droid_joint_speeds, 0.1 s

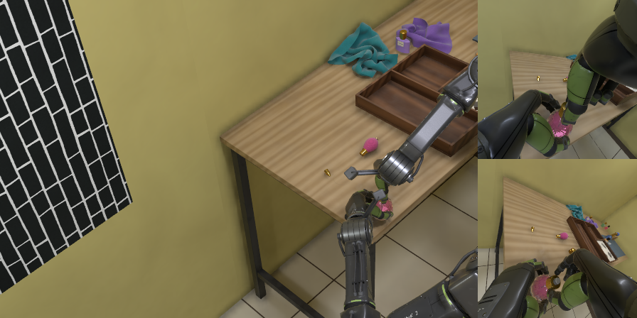R joints 107 -5 -118 88 -99 88 -45, 478 28 83, 0 -1 -100, 73 -68 1, 17, tips 15 24 124, 16 70 126, 6 43 74, -10 40 66, -21 39 60. L joints 33 40 -49 105 64 -38 50, 478 35 34, -13 -78 -62, -99 17 0, 49, tips 15 -14 124, 24 -77 126, 6 -80 125, -10 -43 56, -22 -42 51. Torso joints 387. Base. Camera -341 1044 1484, 59 -42 -69, -66 -74 -12

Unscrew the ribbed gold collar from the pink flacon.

[-0.17, -0.26, 0.03, -0.64, 0.44, 0.48, 0.66, 0.82, 0.000, 0.000, 0.000, 0.000, 0.000, 0.000, 0.000, 0.000, 0.000, 0.000, 0.000, 0.000, 0.000, 0.000, 0.000, 0.00, 0.00, 0.00, 0.00, 0.00, 0.00, 0.00, 0.64, 0.017, 0.000, 0.000, 0.000, 0.000, 0.000, 0.000, 0.000, 0.000, 0.000, 0.000, 0.000, 0.000, 0.000, 0.000, 0.000, 0.000, 0.000, 0.00]
